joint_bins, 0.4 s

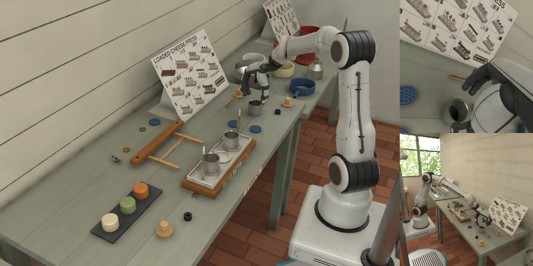R joints 52 16 101 17 37 -51, 509 -452 930, 0 1 -100, 87 -49 -1, 76, tips 21 17 176, 33 115 178, 9 115 178, -14 57 94, -31 55 84. Torso joints 419. Camera 95 1032 1772, 34 -75 -56, -91 -41 0

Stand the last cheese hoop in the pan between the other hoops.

129 129 127 129 128 128 143 128 128 128 128 128 128 128 128 128 128 128 128 128 128 128 128
